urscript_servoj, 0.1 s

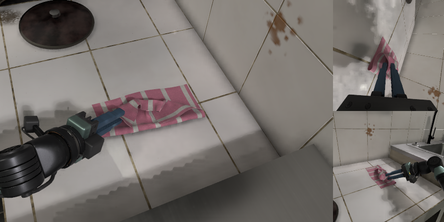R joints 30 8 -6 107 49 -77 39, 562 -34 31, 73 47 -50, 42 27 87, 11. Torso joints 525. Camera 487 -367 559, 28 49 -83, 92 -39 9
servoj([0.5238, 0.1460, -0.1030, 1.8615, 0.8535, -1.3518, 0.6796])
rq_move(221)
set_torso([0.525])

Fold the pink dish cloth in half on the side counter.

servoj([0.5269, 0.1538, -0.1002, 1.8489, 0.8578, -1.3518, 0.6720])
rq_move(229)
